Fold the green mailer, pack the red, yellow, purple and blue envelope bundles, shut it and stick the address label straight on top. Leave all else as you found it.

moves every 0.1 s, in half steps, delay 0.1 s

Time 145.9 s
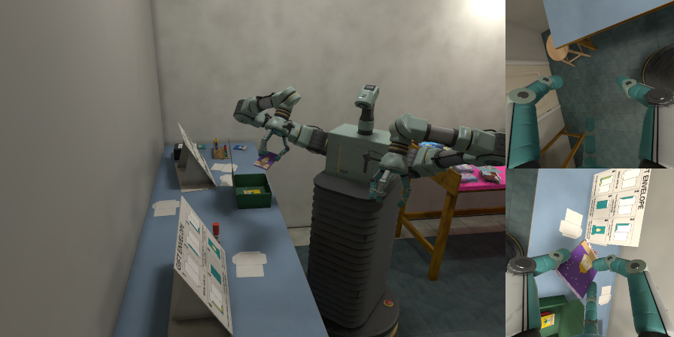C523 R515631584463580453407469520048t500459644i511506638m466524645e493609659 L607644519473590465459523588088t500552647i545474647m455474646e691603524

Rt500514497i509505505m512478494 B497492482
Rt500513498i507504504m511479495 B494487469
Ri505503502m511481495 B491483457
Rt500514497m511482495 B488478447
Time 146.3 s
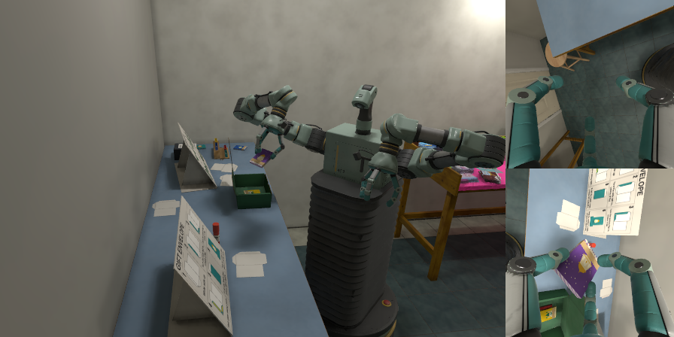C523 R509631594460581456409469526056t500457645i520511643m464522645e493609669 L597644523471590467465522591088t500552647i545474647m455474646e683603524

Rt500520494i495498497m517479492 B485475438
Rt500525492i488493494m524476488 B484472431
Rt500525492 B483470424
Rt500521494i497498499m521477490 B482468420
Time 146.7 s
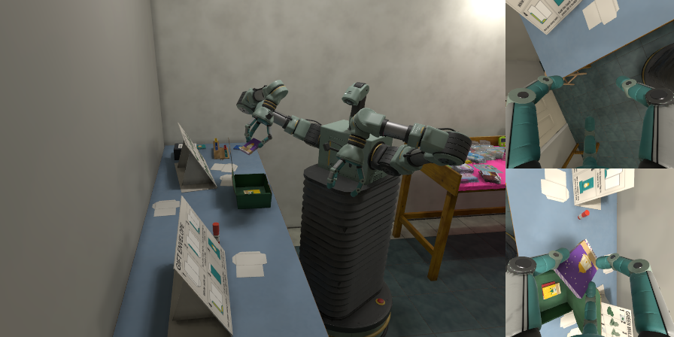C523 R499631628453581464415469543050t500458645i514508639m465523645e496609703 L572644543465590472482523596088t500552647i545474647m455474646e658603526

Rt500518496i505503503m516477493 B481468419
Rt500515497i508505505m513478494 B481468419
Rt500514497i508505504m511479495 B481468420
Rt500513497i506503502m510481495 B482469423
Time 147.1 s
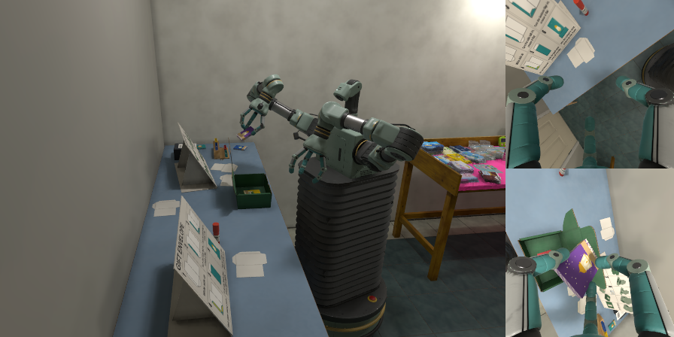C523 R494631673446581476427470562053t500457645i517510642m465523645e508609745 L545644573460590481505523597088t500552647i545474647m455474646e626603536

Ri504502501m510483496 B483472429
Rt500519495i496498498m517479493 B485475436
Rt500524492i489494494m525476488 B488478445
Rt500525492i489493494 B490482454
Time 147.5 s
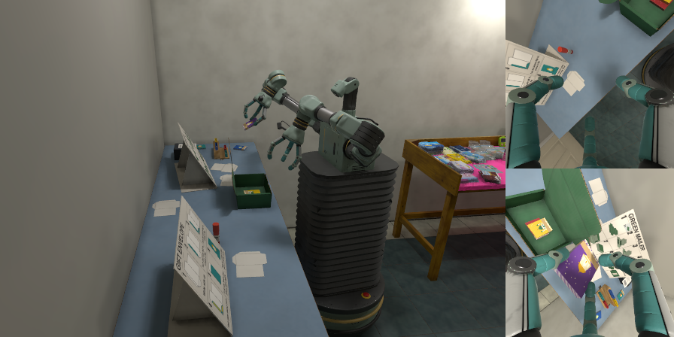C523 R499631712442581487441470575055t500458645i519511642m464522645e528609780 L529644603457590489524523594088t500552647i545474647m455474646e600603551

Rt500522493i495497497m523476489 B492486465
Rt500518495i503502502m517476491 B495490477
Rt500515496i508505504m514477493 B498495489
Rt500514497i509505504m512479494
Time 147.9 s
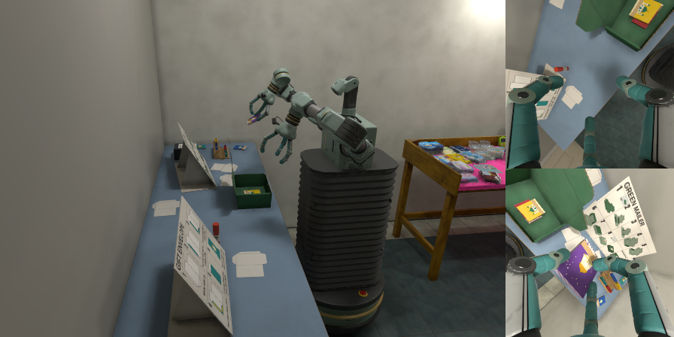C523 R503631728441580492448470580050t500459644i513508639m466524645e541609796 L524644617456590493533523592088t500552647i545474647m455474646e587603561

Rt500513497i507504503m510480495
Rt500513497m510481495
Rt500516496i501500500m512481494
Rt500523494i491495496m522476490
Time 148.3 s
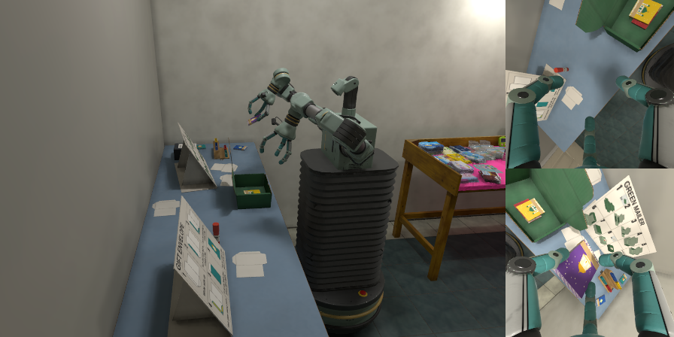C523 R503631727441581493448469580057t500457645i521512642m464522645e542609797 L523644617456590494533523592088t500552647i545474647m455474646e587603562

Rt500525492i488493494m525476488
Rt500522493i492496496m523476489
Rt500519495i501501501m519477491
Rt500516496i507504504m515477493
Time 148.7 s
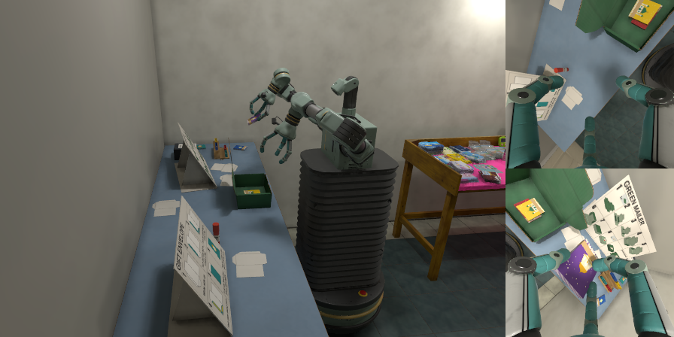C523 R503631728441581493448470580048t500459644i511507638m466524645e542609797 L524644617456590493533523592088t500552647i545474647m455474646e587603562

Rt500514497i508505504m513478494
Rt500513497i507504503m511480495
Rt500513497m511481495
R501508490
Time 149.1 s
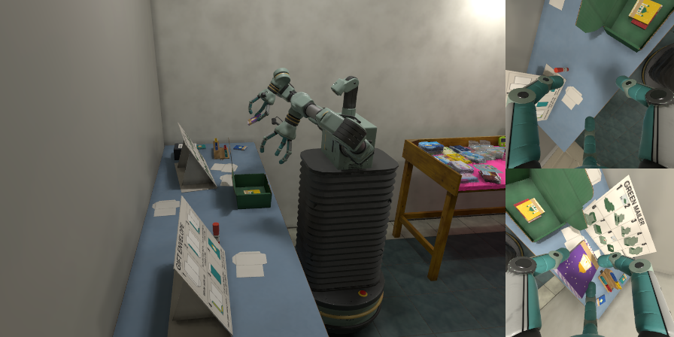C523 R503631728441581493448470580056t500458645i520512642m464523645e542609797 L524644617456590493533523592088t500552647i545474647m455474646e587603562

R501538465t500519495i496497498m517479492
R500566438t500524492i489493494m524475488
R500584420t500525492
R499588414499498498500t500521494i497498498m521477490
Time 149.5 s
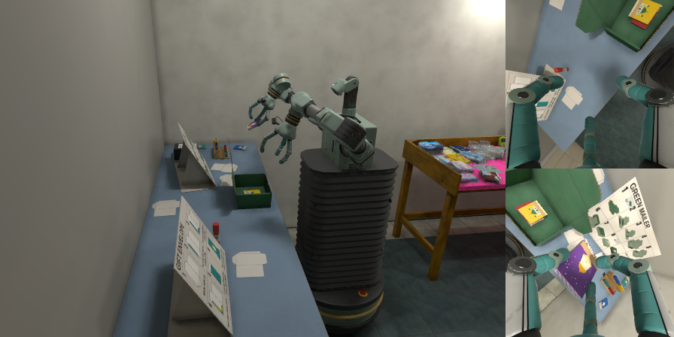C523 R503638721441581493448469580051t500458645i514508639m465523645e538611794 L524644617456590493533523592088t500552647i545474647m455474646e587603562

R499588414t500517496i505503503m517477492
R501588418t500515497i508505505m514478494
R502590419500498500500t500514497i507505504m512479495
R500592420t500514497i505503502m511481495e447554420
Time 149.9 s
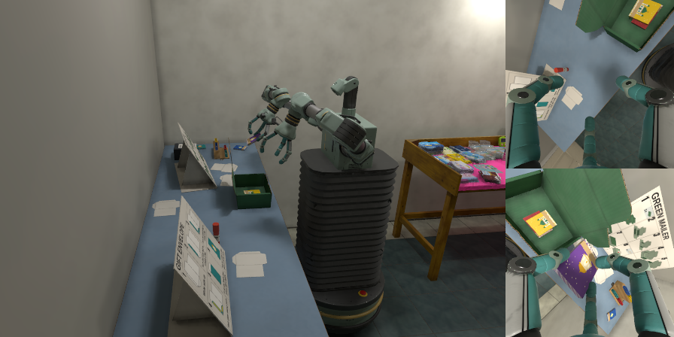C523 R503654707442581492447470580054t500458645i517510641m465523645e528616781 L524644617456590493533523592088t500552647i545474647m455474646e587603562

R500594420t500513497
R499594419499498498500t500516496i501500500m514482495e459548417
R499590419t500523493i491495495m523477489e468532417
R500586420t500525492i489494494m525476488e476522418
